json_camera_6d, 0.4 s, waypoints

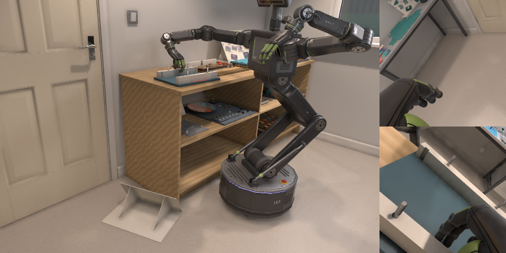R -75 -382 1988, -2 92 39, 75 28 -60, 34, tips 15 22 124, 23 71 125, 6 71 126, -10 40 65, -21 38 59. L 358 -277 1266, -3 93 37, 96 -8 28, 96, tips 15 12 123, 21 -106 124, 4 -106 125, -13 -107 122, -28 -104 102. Base. Camera 1254, 3 -93 -37
{"right": {"position": [-0.075, -0.382, 1.988], "rotation": [0.663, -0.281, 0.694, 0.748, 0.276, -0.603], "gripper": 0.034, "thumb": [0.015, 0.022, 0.124], "index": [0.023, 0.071, 0.125], "middle": [0.006, 0.071, 0.126], "ring": [-0.010, 0.040, 0.065], "little": [-0.021, 0.038, 0.059]}, "left": {"position": [0.358, -0.277, 1.266], "rotation": [-0.294, -0.358, 0.886, 0.955, -0.080, 0.284], "gripper": 0.096, "thumb": [0.015, 0.012, 0.123], "index": [0.021, -0.106, 0.124], "middle": [0.004, -0.106, 0.125], "ring": [-0.013, -0.107, 0.122], "little": [-0.028, -0.104, 0.102]}, "base": [0.000, 0.000, 0.000]}

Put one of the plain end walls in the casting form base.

{"right": {"position": [-0.073, -0.436, 1.972], "rotation": [0.693, -0.270, 0.669, 0.721, 0.287, -0.631], "gripper": 0.034, "thumb": [0.015, 0.022, 0.124], "index": [0.023, 0.072, 0.126], "middle": [0.006, 0.071, 0.125], "ring": [-0.010, 0.041, 0.066], "little": [-0.021, 0.039, 0.059]}, "left": {"position": [0.358, -0.277, 1.266], "rotation": [-0.294, -0.358, 0.886, 0.955, -0.078, 0.285], "gripper": 0.096, "thumb": [0.015, 0.012, 0.123], "index": [0.021, -0.106, 0.124], "middle": [0.004, -0.106, 0.125], "ring": [-0.013, -0.107, 0.122], "little": [-0.028, -0.104, 0.102]}, "base": [0.000, 0.000, 0.000]}
